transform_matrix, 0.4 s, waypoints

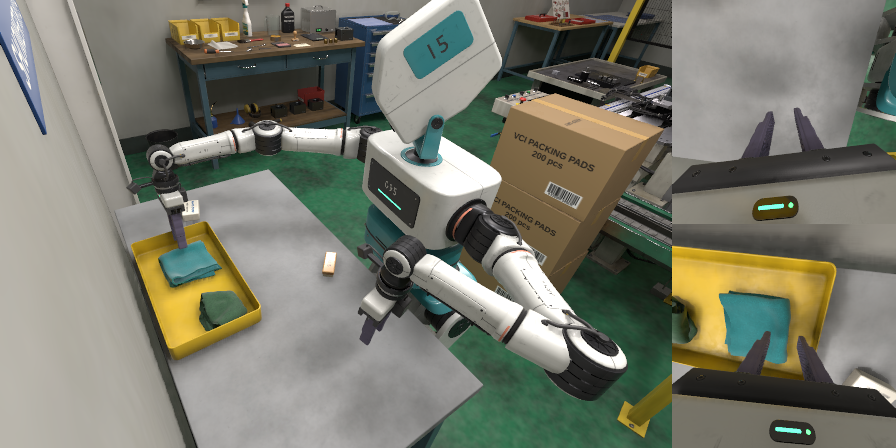R 633 -352 877, 3 17 -98, 9 -98 -17, 50. L 314 214 933, 5 -13 -99, -93 -36 0, 38. Base. Camera 662 598 1636, -41 -67 -62, -88 48 6
right matrix: 0.995 0.091 0.029 0.633 0.085 -0.981 0.175 -0.352 0.044 -0.172 -0.984 0.877; gripper: 0.050
left matrix: 0.361 -0.931 0.049 0.314 -0.923 -0.364 -0.127 0.214 0.136 0.000 -0.991 0.933; gripper: 0.038
base: 0.000 0.000 0.000

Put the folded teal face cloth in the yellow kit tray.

right matrix: 0.996 0.089 0.026 0.633 0.082 -0.978 0.191 -0.346 0.042 -0.188 -0.981 0.900
left matrix: 0.361 -0.931 0.050 0.314 -0.923 -0.364 -0.127 0.214 0.137 0.000 -0.991 0.933
base: 0.000 0.000 0.001
